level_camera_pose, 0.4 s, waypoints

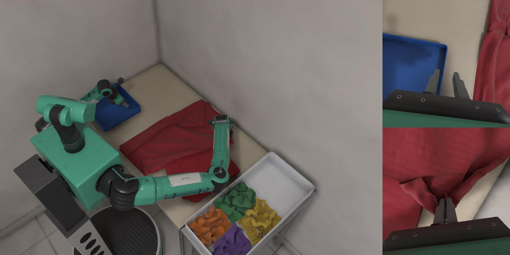R 206 1480 1051, 23 97 8, 39 -17 90, 3. L -399 1393 1265, 33 90 27, 64 0 -77, 30. Base. Camera 1543, 0 79 61, 100 0 0
R551870513523597508539483590003 L400848566533590527564500423030 B500500500

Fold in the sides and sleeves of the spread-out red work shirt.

R551875514523597509540483590000 L400848566533590527563500422030
